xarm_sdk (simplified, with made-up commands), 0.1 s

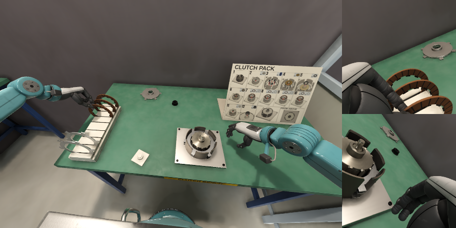R 445 -246 67, 10 6 -99, 85 52 12, 40, tips 15 19 124, 23 74 125, 7 74 125. L 540 445 126, 2 -39 -92, -100 -3 -1, 0, tips 15 -39 124, 16 -53 125, 6 -44 73. Base. Camera 136 8 546, 67 7 -74, 10 -100 0
right.set_servo_cartesian([445.2, -246.0, 67.3, 173.4, 0.2, 121.3])
right.set_gripper_position(357)
right.move_thumb(15.1, 19.1, 124.2)
right.move_index(23.3, 74.4, 125.2)
right.move_middle(6.5, 74.5, 125.1)
left.set_servo_cartesian([539.8, 444.9, 125.7, -179.6, -23.2, -88.2])
left.set_gripper_position(0)
left.move_thumb(15.4, -39.3, 123.9)
left.move_index(16.4, -53.3, 125.3)
left.move_middle(6.2, -43.6, 72.8)
base.move(0.0, 0.0, 0.0)

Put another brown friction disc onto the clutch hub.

right.set_servo_cartesian([445.0, -246.2, 67.5, 173.4, 0.2, 121.3])
right.set_gripper_position(355)
right.move_thumb(15.2, 19.1, 124.2)
right.move_index(23.3, 74.6, 125.2)
right.move_middle(6.5, 74.8, 125.1)
left.set_servo_cartesian([539.8, 444.9, 152.7, -179.4, -23.2, -88.2])
left.move_thumb(16.3, -51.8, 120.2)
left.move_index(18.3, -40.7, 120.7)
left.move_middle(6.3, -43.6, 69.8)
base.move(0.0, 0.1, 0.0)
